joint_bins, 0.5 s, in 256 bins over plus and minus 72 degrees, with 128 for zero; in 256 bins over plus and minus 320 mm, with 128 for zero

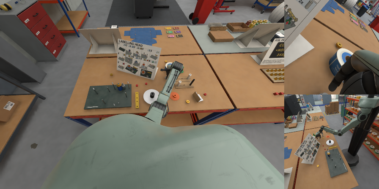R joints 53 35 74 10 -73 -16, 549 -538 49, 0 0 -100, 80 -61 0, 18, tips 19 30 149, 20 82 150, 8 52 89, -13 48 80. Torso joints 659. Base. Head -26 59. Camera 90 -30 763, 45 -23 -86, -45 -89 0

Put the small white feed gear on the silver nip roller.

128 129 123 128 132 127 41 128 128 128 128 128 128 128 128 128 128 128 128 128 128 128 128 128 128
